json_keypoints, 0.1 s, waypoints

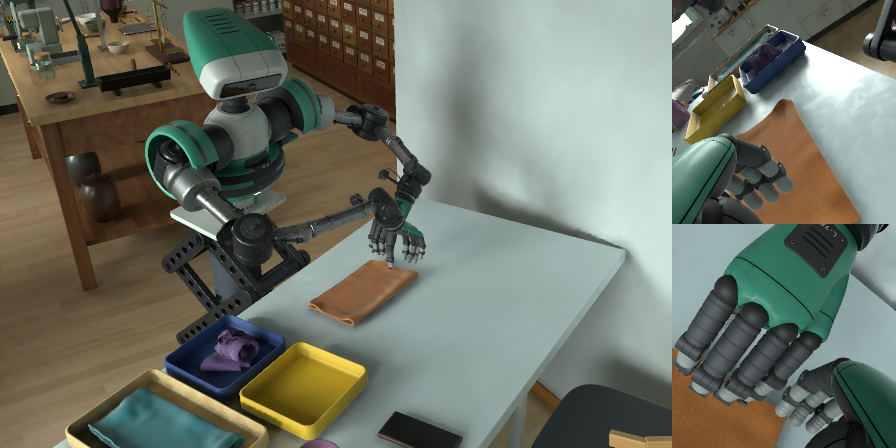R 477 111 77, -2 -13 -99, 8 99 -13, 49, tips 15 15 125, 21 79 125, 4 79 125, -13 80 122, -28 82 109. L 391 164 68, -2 -19 -98, 8 98 -19, 49, tips 15 -14 124, 21 -79 125, 4 -79 125, -13 -79 122, -27 -82 109. Base. Camera 1377 -1274 1075, -55 69 -47, 80 60 -6
{"right": {"points": [478.4, 126.4, 195.8, 473.9, 76.9, 81.2, 479.3, 145.5, 72.4], "thumb": [14.8, 14.5, 124.7], "index": [20.9, 78.8, 125.5], "middle": [3.9, 79.1, 125.5], "ring": [-13.0, 79.8, 121.5], "little": [-27.8, 82.0, 109.1]}, "left": {"points": [393.6, 186.4, 185.8, 394.1, 197.8, 61.4, 388.4, 129.9, 74.5], "thumb": [14.7, -14.4, 124.4], "index": [21.4, -78.5, 125.1], "middle": [3.9, -79.0, 125.3], "ring": [-12.7, -79.4, 121.8], "little": [-27.4, -81.9, 109.5]}, "base": [0.0, 0.0, 0.000]}

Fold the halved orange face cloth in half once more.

{"right": {"points": [479.6, 139.7, 185.7, 475.3, 90.0, 71.2, 480.7, 157.9, 62.2], "thumb": [14.9, 15.0, 124.7], "index": [20.8, 78.2, 125.5], "middle": [3.9, 79.2, 125.5], "ring": [-13.0, 79.2, 121.6], "little": [-27.0, 80.5, 109.1]}, "left": {"points": [393.1, 179.7, 180.6, 393.8, 191.2, 56.2, 387.9, 123.3, 69.3], "thumb": [14.9, -14.9, 124.4], "index": [21.4, -77.9, 125.1], "middle": [3.9, -79.1, 125.3], "ring": [-12.7, -79.6, 121.8], "little": [-27.4, -82.0, 109.5]}, "base": [0.2, 0.0, 0.000]}
